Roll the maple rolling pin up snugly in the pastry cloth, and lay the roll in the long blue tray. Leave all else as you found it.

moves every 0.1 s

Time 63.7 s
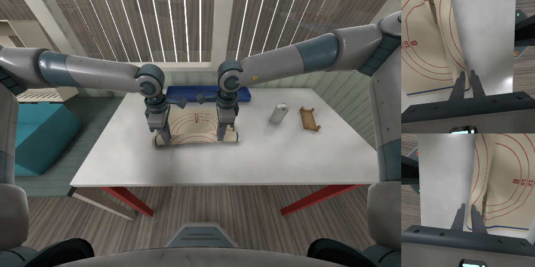C550 R520609340500600500498500600018e601518326 L465610335500600501501501400018e382528320 E500549

R500502506
R500504502e497501501
R500504500
R500503499
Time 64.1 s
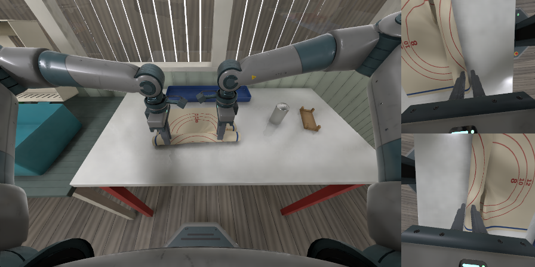C550 R520610341500600500498500600018e600518327 L465610335500600501501501400018e382528320 E500549

R500502498
R499502496
R499502494
R499502492
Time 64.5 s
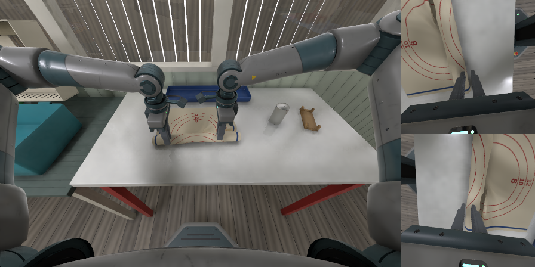C550 R520610341500600500498500600018e600518327 L465610335500600501501501400018e382528320 E500549

R500502492
R500502493
hold
hold
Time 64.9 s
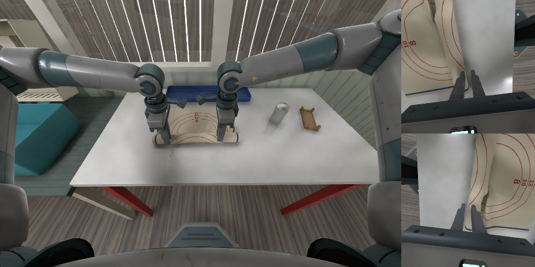C550 R520610339500600500499500600018e600518326 L465610335500600500501500400018e382528320 E500549

hold
hold
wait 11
R500499498 L501500500
R500496498
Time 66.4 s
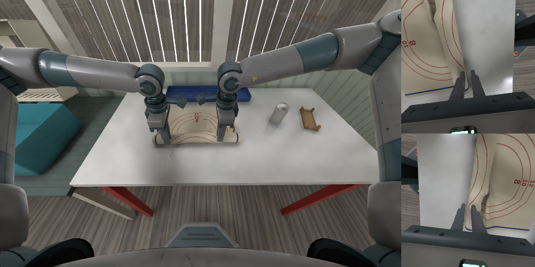C550 R520610339500600500499500600018e600518326 L465610335500600500501500400018e382528320 E500549

R500492498
R501489500 L501501499
R502488505
R503490511
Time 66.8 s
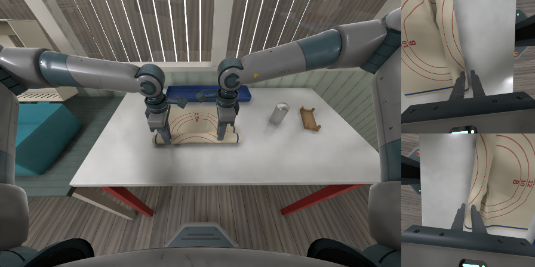C550 R520607339500600500498500600018e601516326 L465610335500600500501500400018e383529320 E500549

R504493520
R505495528
R506496534
R506496537e497504503
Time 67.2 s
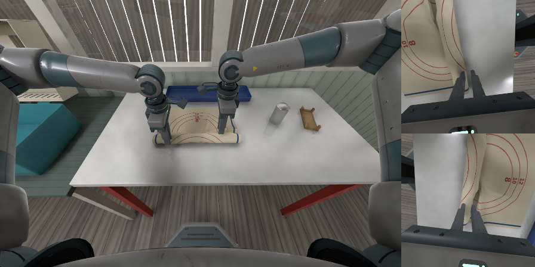C550 R521605345500600500498500600018e601517326 L465610335500600500501500400018e383529320 E500549

R506498539
R506501540
R506505541
R506507541
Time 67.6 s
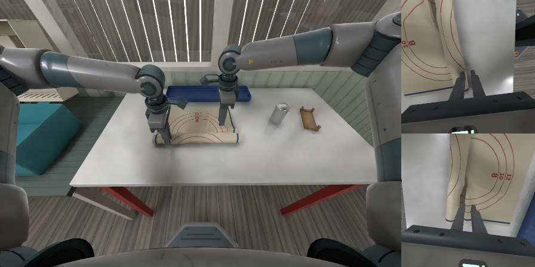C550 R523605360500600499498501600018e599519327 L465611335500600500501500400018e383529320 E500549

R506510537 L500499499
R505512531
R503515523
R502518516
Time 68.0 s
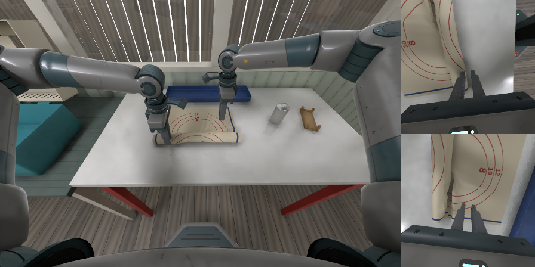C550 R524609371500600499498501600018e597524329 L465611335500600500501500400018e383529320 E500549

R501521512
R501523509
R501521506e495512504
R501516503
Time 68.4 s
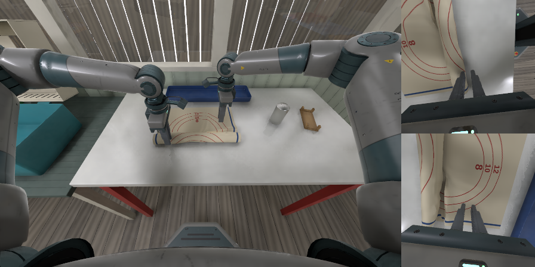C550 R525616374500600499498501600018e595529331 L465611335500600500501500400018e383529320 E500549

R501509501
R501504500
hold
hold
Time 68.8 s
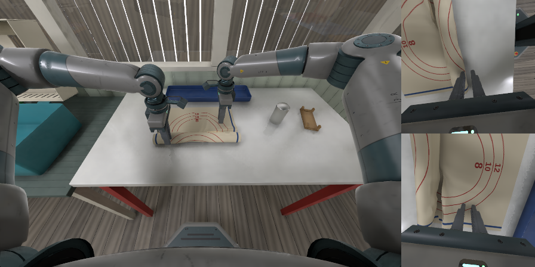C550 R525619375500600500498500600018e595529331 L465610335500600500501500400018e383529320 E500549

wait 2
R500501499
R500502499
R500503499
R500503499
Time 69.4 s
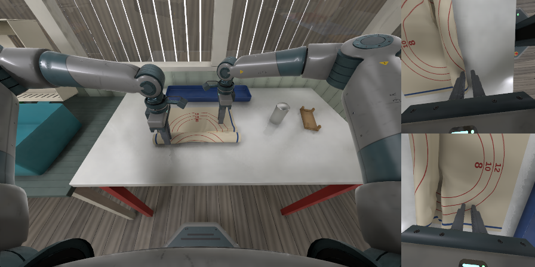C550 R525620375500600500498500600018e595530331 L465610335500600500501500400018e383529320 E500549

hold
R501502499
R501502500
R501501502
R501501503
